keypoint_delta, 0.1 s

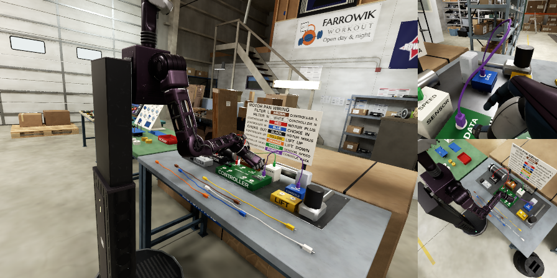R 285 363 962, 47 78 42, 68 0 -74, 15, tips 13 20 104, 13 59 105, 5 37 57, -8 34 51, -19 34 46. Base. Camera 463, 2 24 97, 100 -8 0

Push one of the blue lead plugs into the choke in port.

R501485483467508507482508510t500500500i500500500m500500502r500500502l501499503 B500500500
